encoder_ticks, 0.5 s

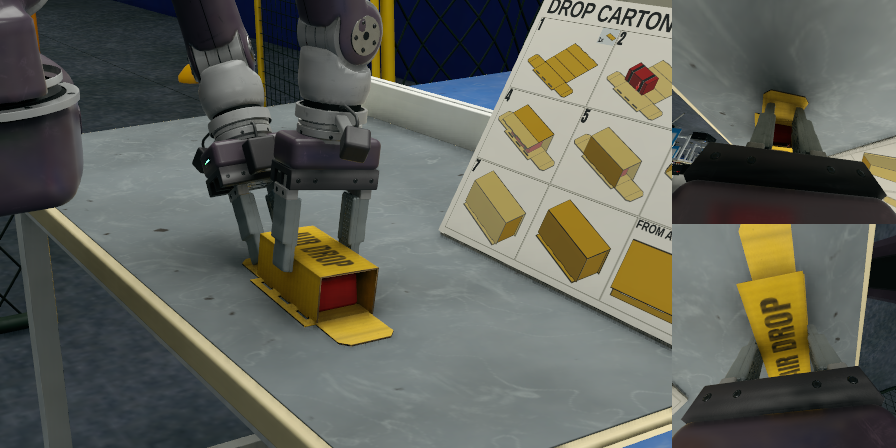R joints -25 49 19 93 9 27 -72, 392 -20 41, -15 1 -99, -99 3 15, 60. L joints 1 27 70 68 65 34 -151, 392 83 19, 0 -50 -86, 100 1 0, 26. Torso joints 773. Base. Camera -74 -965 416, 44 84 -31, 88 -47 -3
1768,2606,2265,3104,2150,2358,1230,60,2059,2351,2848,2818,2788,2430,324,26,773,0,0,2048

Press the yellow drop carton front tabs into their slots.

1759,2590,2278,3125,2139,2312,1243,54,2058,2357,2851,2810,2794,2428,321,26,772,0,0,2048
